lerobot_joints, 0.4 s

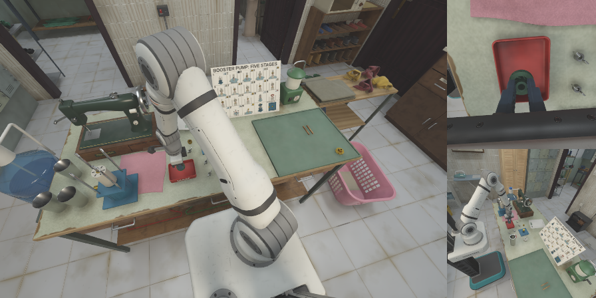R joints -26 39 120 0 21 -62, 463 199 80, 0 0 -100, 100 -4 0, 17. Torso joints 580. Base. Camera -7 128 802, 56 -17 -81, -30 -96 0
{"j1.pos": -26.3, "j2.pos": 39.4, "j3.pos": 119.9, "j4.pos": 0.1, "j5.pos": 20.7, "j6.pos": -61.8, "grip.pos": 15, "t1.pos": 580.0, "forward.pos": 0.0, "left.pos": 0.0, "turn_left.pos": 0.0}

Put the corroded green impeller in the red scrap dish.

{"j1.pos": -26.4, "j2.pos": 41.1, "j3.pos": 119.0, "j4.pos": 0.1, "j5.pos": 19.7, "j6.pos": -61.6, "grip.pos": 0, "t1.pos": 580.0, "forward.pos": 0.1, "left.pos": 0.0, "turn_left.pos": 0.0}
